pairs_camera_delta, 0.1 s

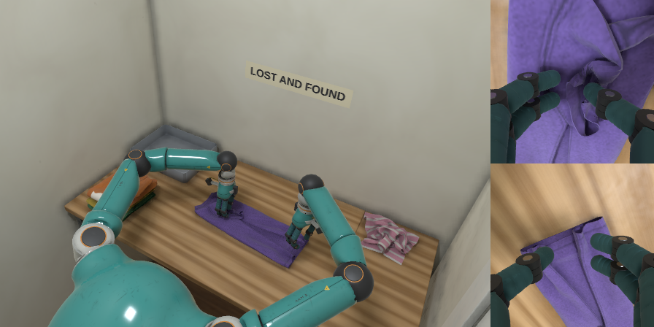R 182 249 1246, -3 78 63, -82 34 -46, 34, tips 0 -26 146, 12 25 147, -12 25 147. L -70 175 1443, -3 78 63, 44 -55 71, 21, tips 0 19 146, 12 -19 146, -12 -19 147. Base. Camera 1885, 4 -78 -63

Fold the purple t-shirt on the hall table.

R: position x=+0 y=-1 z=+0 grip=+1 thumb thumb_x=+0 thumb_y=+1 thumb_z=+0 index index_x=+0 index_y=-1 index_z=+0 middle middle_x=+0 middle_y=+0 middle_z=+0 | L: position x=+0 y=+3 z=+3 rotation rx=+0.0 ry=-0.4 rz=-0.3 grip=+1 thumb thumb_x=+0 thumb_y=+0 thumb_z=+0 index index_x=+0 index_y=-1 index_z=+0 middle middle_x=+0 middle_y=+0 middle_z=+0
